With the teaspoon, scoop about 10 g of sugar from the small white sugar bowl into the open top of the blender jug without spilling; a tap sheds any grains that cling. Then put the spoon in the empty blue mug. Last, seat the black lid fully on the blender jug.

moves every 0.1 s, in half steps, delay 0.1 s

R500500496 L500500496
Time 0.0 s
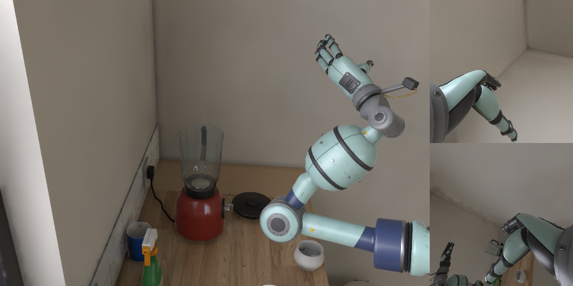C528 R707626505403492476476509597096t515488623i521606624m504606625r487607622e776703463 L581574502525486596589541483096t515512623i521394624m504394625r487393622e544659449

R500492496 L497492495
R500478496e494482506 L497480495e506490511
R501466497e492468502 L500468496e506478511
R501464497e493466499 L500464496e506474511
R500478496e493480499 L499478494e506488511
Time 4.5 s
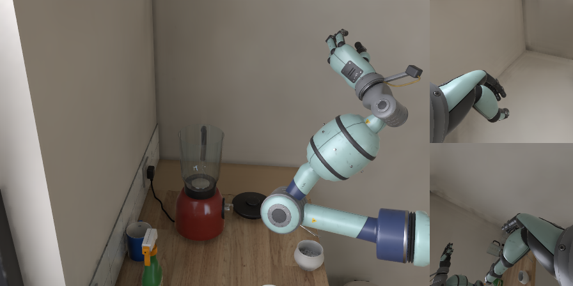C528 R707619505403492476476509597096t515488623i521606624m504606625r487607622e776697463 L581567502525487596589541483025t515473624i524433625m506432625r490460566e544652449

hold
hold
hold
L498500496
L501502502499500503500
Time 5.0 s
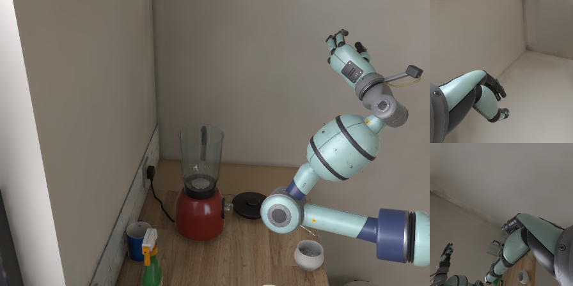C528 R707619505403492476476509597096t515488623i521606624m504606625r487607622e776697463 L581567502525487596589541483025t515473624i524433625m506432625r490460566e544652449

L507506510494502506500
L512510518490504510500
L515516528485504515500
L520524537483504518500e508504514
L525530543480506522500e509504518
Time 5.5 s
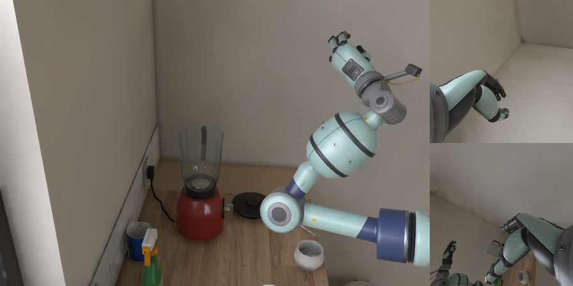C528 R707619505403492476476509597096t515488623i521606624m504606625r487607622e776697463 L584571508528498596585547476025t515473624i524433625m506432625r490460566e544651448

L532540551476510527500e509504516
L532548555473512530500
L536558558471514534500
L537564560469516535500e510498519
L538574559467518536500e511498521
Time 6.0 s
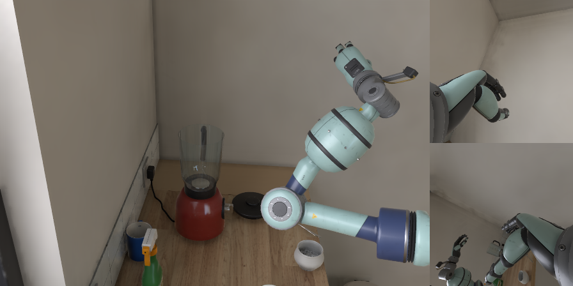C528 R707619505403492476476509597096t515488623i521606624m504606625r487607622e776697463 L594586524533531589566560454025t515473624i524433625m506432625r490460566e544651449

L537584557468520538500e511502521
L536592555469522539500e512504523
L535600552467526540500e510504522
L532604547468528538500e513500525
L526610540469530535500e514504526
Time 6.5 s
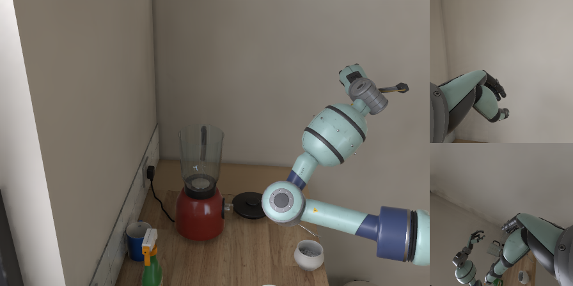C528 R707619505403492476476509597096t515488623i521606624m504606625r487607622e776697463 L604613540531569565530558424025t515473624i524433625m506432625r490460566e544648449

L522612533471532534500e513500525
L515618528471532531500e509506520
L510616522474532528500e510506522
L502616517477530524500e513506525
L498612513478530523500e510506522
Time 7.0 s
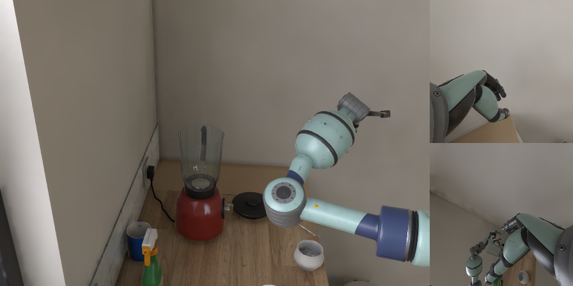C528 R707619505403492476476509597096t515488623i521606624m504606625r487607622e776697463 L608644547523590537493540408025t515473624i524433625m506432625r490460566e544647450

L492610506481530519500e512504523
L485612501482528517500e509508520
L481604499484524513500e509500520
L473602496486522512500e511510521
L469592494490520510500e510504522
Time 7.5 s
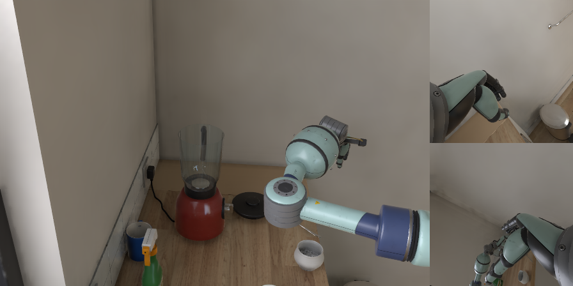C528 R707619505403492476476509597096t515488623i521606624m504606625r487607622e776697463 L604678548513598512460517410025t515473624i524433625m506432625r490460566e544647449

L468588490491518509500e509498520
L464586488493514508500e509512518
L464572488494512506500e510504522
L463570486494512506500e511498524
L463566486497510506500e511506524
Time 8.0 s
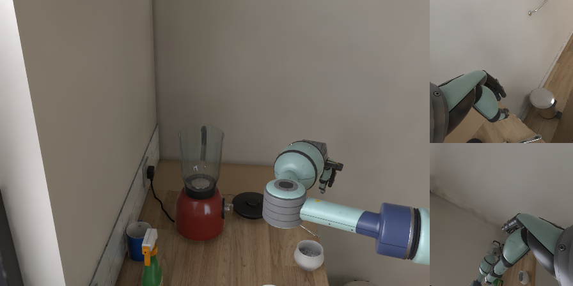C528 R707619505403492476476509597096t515488623i521606624m504606625r487607622e776696463 L595702546507600503446506416025t515473624i524433625m506432625r490460566e543646448

L466554487498506505500e511506524
L466548487498506505500e511506524
L468540487498504505500e511504524
L473532487498502505500e511506526
L480526488500502504500e511506524
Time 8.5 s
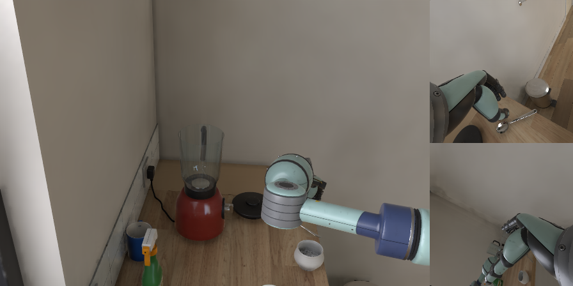C528 R707619505403492476476509597096t515488623i521606624m504606625r487607622e776697463 L585716543502600500441501419025t515473624i524433625m506432625r490460566e543647447

L484520491499502503500e511504526
L489510492
L497504495
L500502496
hold
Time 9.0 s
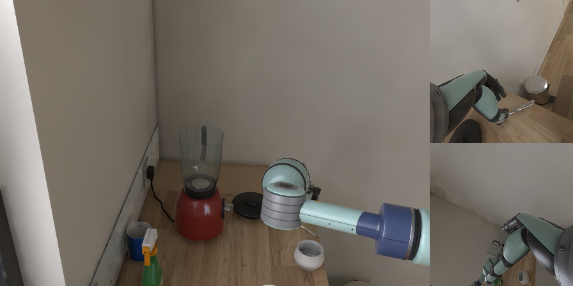C528 R707619505403492476476509597096t515488623i521606624m504606625r487607622e776697463 L582720542501600500440500420025t515473624i524433625m506432625r490460566e543647446

hold
hold
hold
hold
L501496497
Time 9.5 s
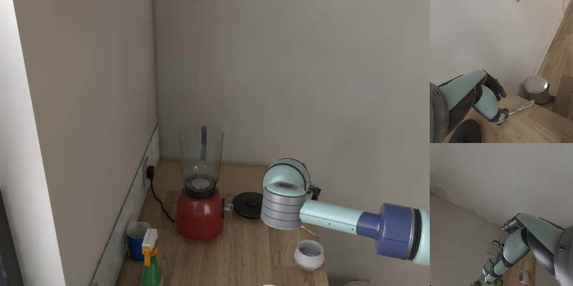C528 R707619505403492476476509597096t515488623i521606624m504606625r487607622e776697463 L582720542501600500440500420025t515473624i524433625m506432625r490460566e543647446

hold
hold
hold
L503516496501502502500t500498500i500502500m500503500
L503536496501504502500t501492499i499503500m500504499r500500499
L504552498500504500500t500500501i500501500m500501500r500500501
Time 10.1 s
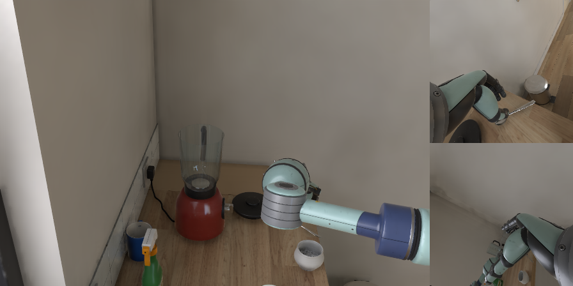C528 R707619505403492476476509597096t515488623i521606624m504606625r487607622e776697463 L582720542500600500440500420025t515473624i524433625m506432625r490460566e543647447

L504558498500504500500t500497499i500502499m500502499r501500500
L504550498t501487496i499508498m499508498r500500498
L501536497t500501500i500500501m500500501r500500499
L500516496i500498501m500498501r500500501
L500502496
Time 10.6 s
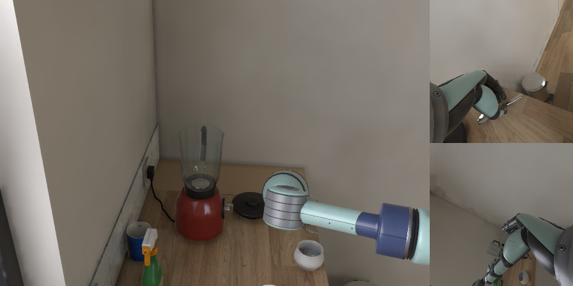C528 R707619505403492476476509597096t515488623i521606624m504606625r487607622e776697463 L583735542500600500437500422008t516462622i523440624m506440624r490460565e545652451

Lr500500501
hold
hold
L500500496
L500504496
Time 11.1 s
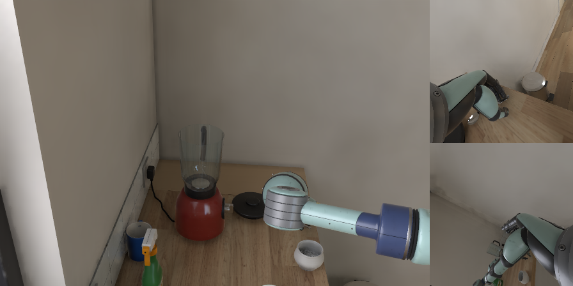C528 R707619505403492476476509597096t515488623i521606624m504606625r487607622e776697463 L583736542500600500437500422021t515471624i524435625m506435625r490460566e545652451

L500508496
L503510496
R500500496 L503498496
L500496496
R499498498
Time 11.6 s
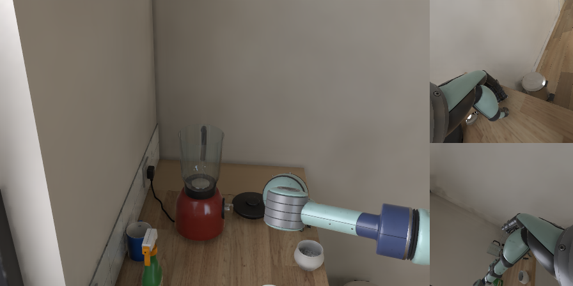C528 R707619504403492476476509597096t515488623i521606624m504606625r487607622e776697462 L583737542500600500437500422020t515471624i523435625m506436625r490460566e545653451

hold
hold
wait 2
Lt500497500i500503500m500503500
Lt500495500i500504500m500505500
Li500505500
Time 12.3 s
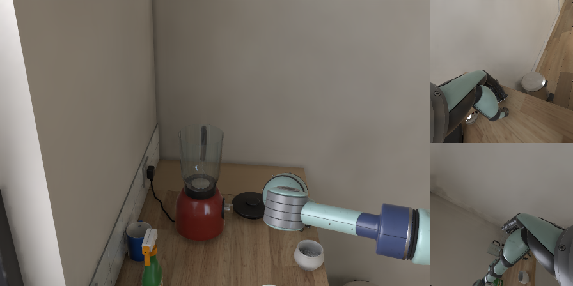C528 R707619505403492476476509597096t515488623i521606624m504606625r487607622e776697462 L583737542500600500437500422020t515471624i523435625m506435625r490460566e545653451

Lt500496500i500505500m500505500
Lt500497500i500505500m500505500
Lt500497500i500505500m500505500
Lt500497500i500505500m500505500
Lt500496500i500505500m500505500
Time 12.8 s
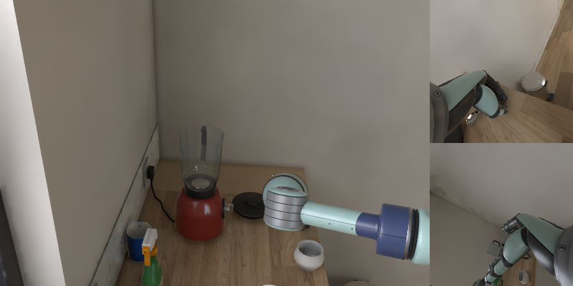C528 R707619505403492476476509597096t515488623i521606624m504606625r487607622e776697462 L583737542500600500437500422006t515464624i524443625m506444625r490460566e545653451

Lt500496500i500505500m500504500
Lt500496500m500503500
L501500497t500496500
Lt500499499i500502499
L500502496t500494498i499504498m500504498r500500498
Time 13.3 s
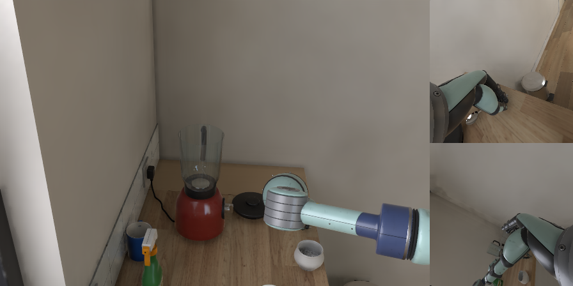C528 R707619505403492476476509597096t515488623i521606624m504606625r487607622e776697462 L583737542500600500437500422000t515460624i524449626m506449626r490460566e546653451

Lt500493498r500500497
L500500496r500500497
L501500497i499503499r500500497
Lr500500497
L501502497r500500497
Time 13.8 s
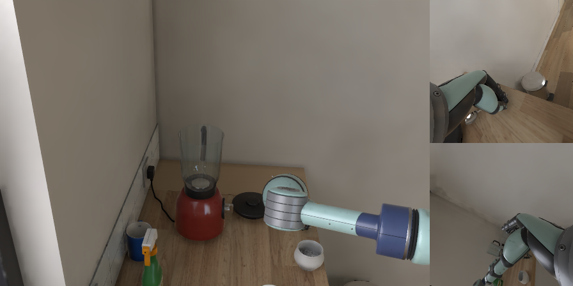C528 R707619505403492476476509597096t515488623i521606624m504606625r487607622e776697462 L583738542500600500437500422000t515458624i524450625m507450625r490460563e546653451

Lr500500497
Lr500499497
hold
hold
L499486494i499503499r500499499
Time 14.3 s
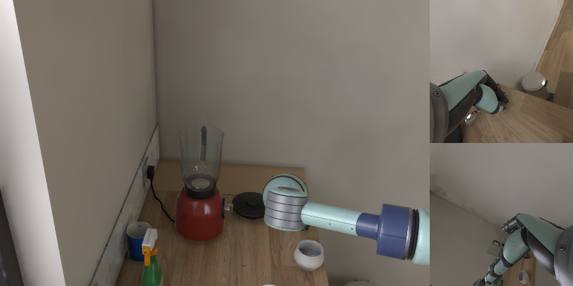C528 R707619504403492476476509597096t515488623i521606624m504606625r487607622e776697462 L583738542500600500437500422000t515458624i524450625m507450625r490459559e546653451

L495476496t500499499i500498500m500498500r500500502
L485476522t500508500i501490501m500490500r500501506
L474482545500498500500t500512500i502487500m501486500r500502507
L475488547500496500500t500512500i500488500m500488500r500501506
L481492537
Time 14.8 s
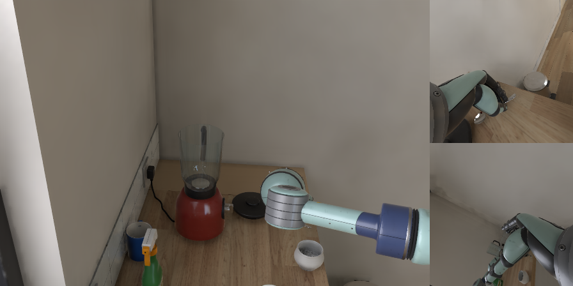C528 R707619504403492476476509597096t515488623i521606624m504606625r487607622e776697462 L580734546500600500437500422001t515461624i524445626m507445625r490459561e547653454

L491496516t500503500
L498496501
hold
hold
L497510495501496502500
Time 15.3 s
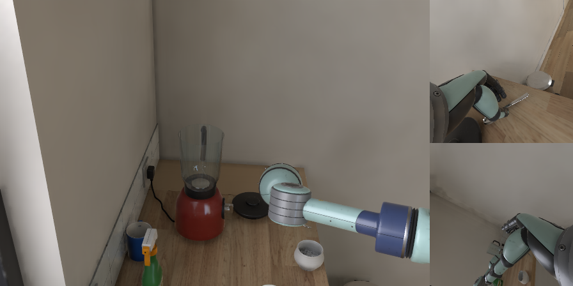C528 R707619504403492476476509597096t515488623i521606624m504606625r487607622e776697462 L577733553500600500439500421021t515471624i524435625m507436625r490460566e549654457

L495522496
L498516496
hold
L500496496
hold
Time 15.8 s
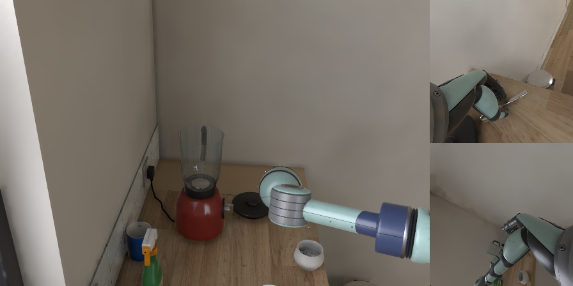C528 R707619505403492476476509597096t515488623i521606624m504606625r487607622e776697462 L576736553499600500440500420021t515471624i524435625m507436625r490460566e549655457

L500498496500498500500
L501502497
L501508497
L501510497
L500508496
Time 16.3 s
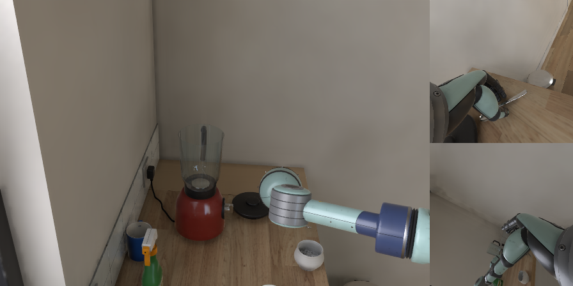C528 R707619505403492476476509597096t515488623i521606624m504606625r487607622e776697462 L576737553500600500441500420021t515471624i524435625m507436625r490460566e549656458

R500500496 L502496495
hold
hold
hold
hold
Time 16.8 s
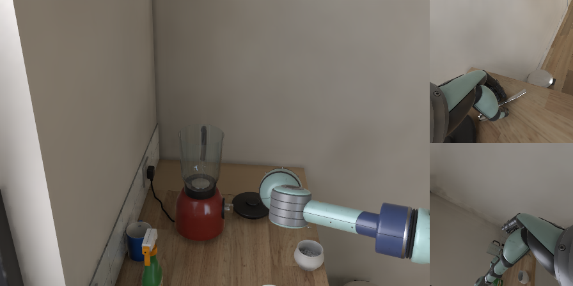C528 R707619505403492476476509597096t515488623i521606624m504606625r487607622e776697462 L576738553500600500441500420020t515471624i524435625m507436625r490460566e549656458

hold
L500498496
Lt500496500i500504500m500503500
Lt500495500i500505500m500504500
Li500505500m500505500
Lt500496500i500505500m500505500
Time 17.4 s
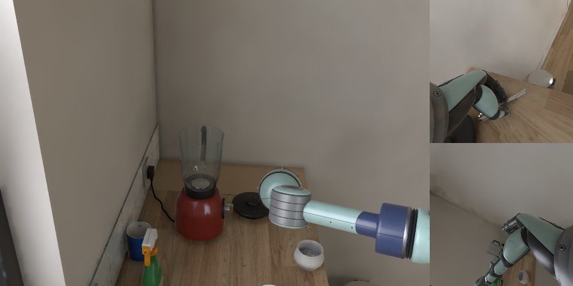C528 R707619505403492476476509597096t515488623i521606624m504606625r487607622e776697462 L576738553500600500441500420016t515469624i524438625m507438625r490460566e549656458

Lt500496500i500505500m500505500
Li500505500m500505500
Lt500496500i500506500m500505500
Lt500496500i500506500m500505500
L500500496t500499500i499502500m499500500
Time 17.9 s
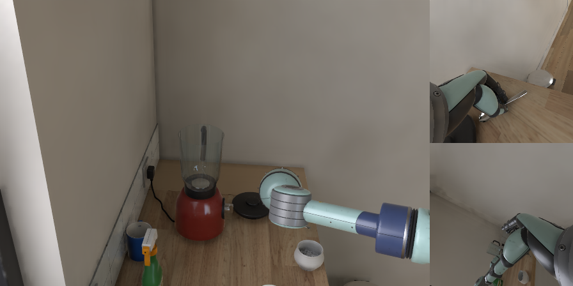C528 R707619505403492476476509597096t515488623i521606624m504606625r487607622e776697462 L576738553500600500441500420004t515464625i524445626m507445625r490460566e549656458

L500502496t500494498i499502498m499501499r500500499
Lt501492497i499503498m499502498r500500497
Lt501490497i499505498m500504498
L501500497t501491498r500500497
Lr500500497
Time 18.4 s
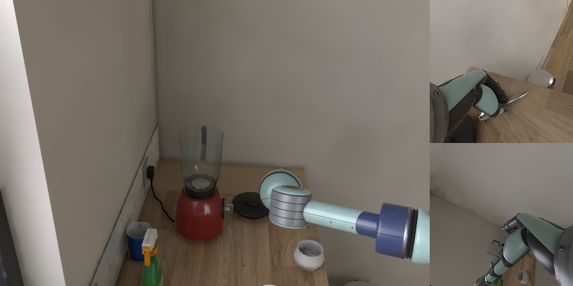C528 R707619504403492476476509597096t515488623i521606624m504606625r487607622e776697462 L576738553500600500441500420002t515463624i524446626m506446625r490460563e549656458

hold
Lr500500497
hold
hold
Lr500499498
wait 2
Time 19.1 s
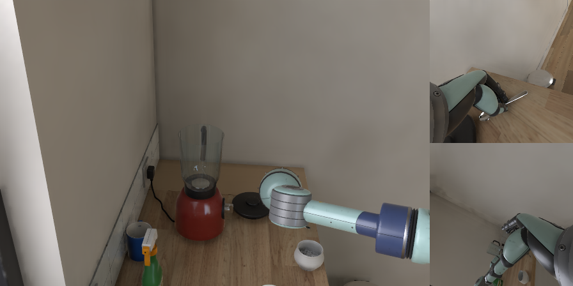C528 R707619504403492476476509597096t515488623i521606624m504606625r487607622e776697462 L576738553500600500441500420002t515463625i524446626m506446625r490459558e549656458

Lr500498499
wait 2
L504498495500492500500
L508494494500482500500
L512492489502474499500
L514492488502466499500
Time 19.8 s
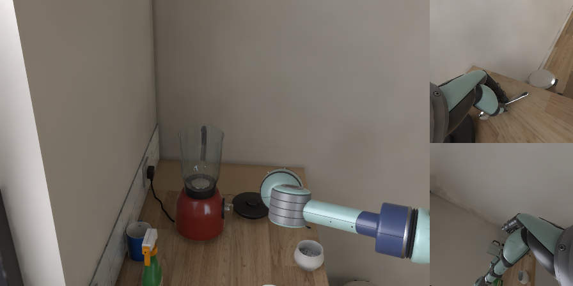C528 R707619505403492476476509597096t515488623i521606624m504606625r487607622e776697462 L577737552500600500446500416002t515463625i524446626m506446625r490457557e549655457

L514494488500464500500
L514496488500464500500
L516498487500464500500e510510515
L516500487500462500500
L518500488499462498500
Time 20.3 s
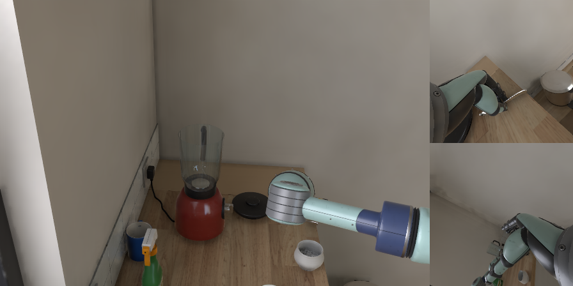C528 R707619505403492476476509597096t515488623i521606624m504606625r487607622e776697462 L581736550500600500476500403000t515461624i524447625m506447625r490457557e547652454

L521498489500462500500
L521498489500462500500
L521500489500462500500
L521500489500464500500
L521500489500466500500
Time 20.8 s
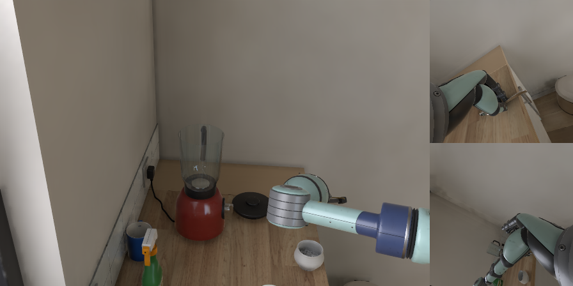C528 R707619505403492476476509597096t515488623i521606624m504606625r487607622e776697462 L586737548500600500512500401000t515461624i524447625m506447625r490457557e548655456

L517500489500472500500
L511498492500478500500
hold
L503498496
L500498496500500500500
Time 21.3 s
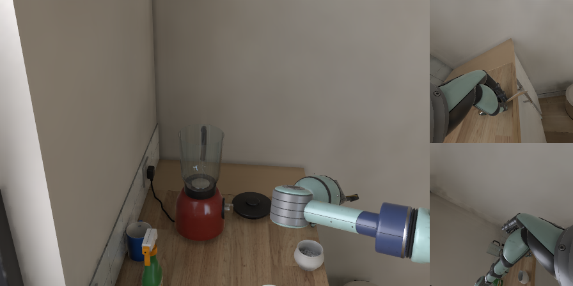C528 R707619505403492476476509597096t515488623i521606624m504606625r487607622e776697462 L590737547500600500535500406000t515461624i524447625m506447625r490457557e550657459

hold
L499498498500498500500
L499500498491492496500t500493498m500503500
L498500501481486490500e525496539
L497498504477482487500
L499498503477482487500
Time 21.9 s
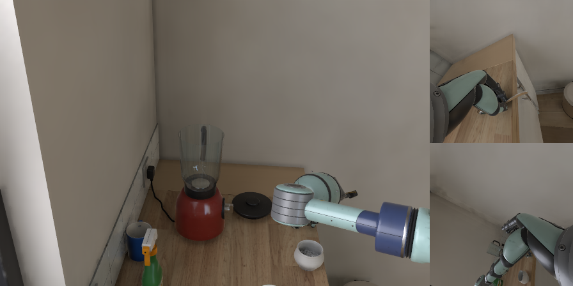C528 R707619504403492476476509597096t515488623i521606624m504606625r487607622e776697462 L590737547504600493540492409000t515461624i524447625m507447626r490457557e551656461

L498498501475480488500
L498498501475480486500
L498498501477482487500
L498500501480484488500m499504498
L499500498487490493500
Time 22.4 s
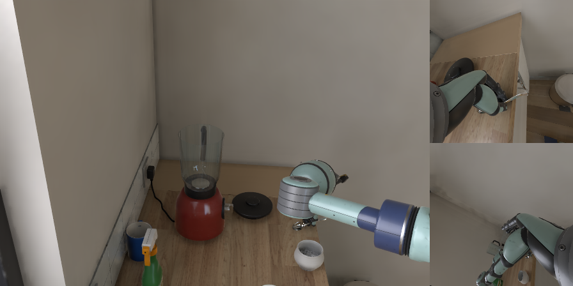C528 R707619505403492476476509597096t515488623i521606624m504606625r487607622e776697462 L590737547519594473553467422000t515461624i524447625m507447626r490457557e556656467

hold
L500498496
hold
Lt500495498i499503499m500503498
Lt500498499i500501499m500501499
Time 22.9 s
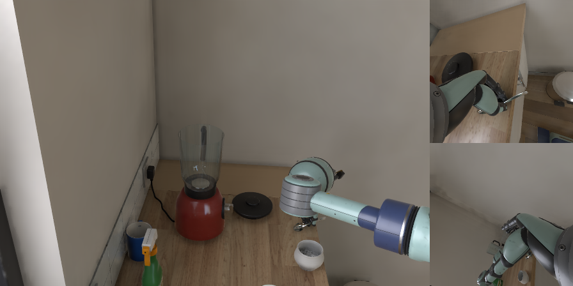C528 R707619505403492476476509597096t515488623i521606624m504606625r487607622e776697462 L590737547524592469556461427000t515461624i524447625m506447626r490457557e557656469

Lt500501500i500499500m500499500
hold
L500496496t500501500i500499500m500499500
Lt500501500i500499500m500499500
Lt500503500i500497500m500497500
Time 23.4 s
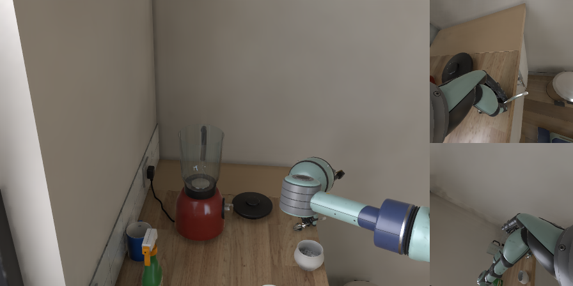C528 R707619505403492476476509597096t515488623i521606624m504606625r487607622e776697462 L590737547523592469556461427002t515463624i524446625m506445626r490457557e557656469

Lt500506500i500493500m500493500r500501502
Lt500509500i500490500m500491500r500501505
Li500491500m500491499r500501505
Li500492501r500501505
Lt501502500i500494501m500495500r500501504
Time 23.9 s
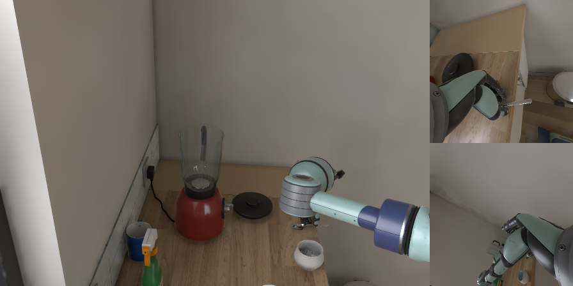C528 R707619505403492476476509597096t515488623i521606624m504606625r487607622e776697462 L590737547523592469556461427018t514471624i523438625m506437625r490458561e557656469

Li500494501r500501504
hold
L498498496i501494501m501498501
hold
L499496498i501495501m501500500
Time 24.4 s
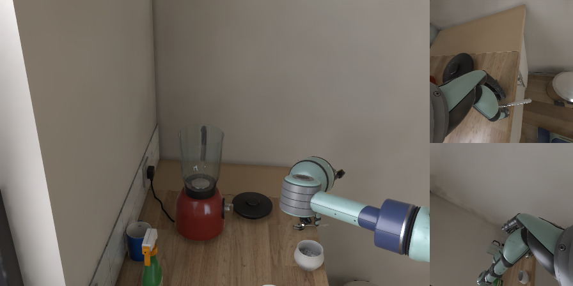C528 R707619504403492476476509597096t515488623i521606624m504606625r487607622e776697462 L590736547523592469556461427023t515472624i523435625m506433625r490459566e557656469

Lm500501500
hold
hold
L500472496500502500500t500502500i501495500m500498500
L503448496497508504500
